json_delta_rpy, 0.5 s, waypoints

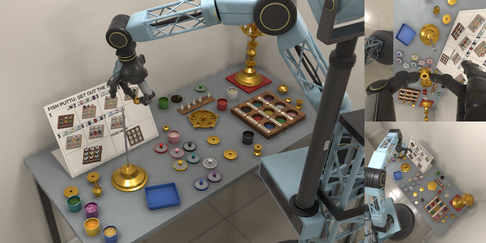R 453 585 366, 7 -14 -99, 86 52 -2, 23, tips 0 -25 159, 30 95 176, 0 21 160, -30 95 176. Base. Camera -792 842 1284, 74 -25 -63, -32 -95 0

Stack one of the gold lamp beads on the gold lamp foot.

{"arm": {"position": {"x": -10.0, "y": 54.0, "z": 16.0}, "rotation": {"roll": 0.0, "pitch": 0.0, "yaw": 0.9}, "grip": 0.05, "thumb": {"thumb_x": 0.0, "thumb_y": 12.9, "thumb_z": -7.4}, "index": {"index_x": 0.0, "index_y": 0.3, "index_z": -0.1}, "middle": {"middle_x": 0.0, "middle_y": -19.4, "middle_z": -10.2}, "ring": {"ring_x": 0.0, "ring_y": 0.7, "ring_z": 0.0}}, "base": {"forward": 0.1, "left": 0.0, "turn_left": 0.0}}
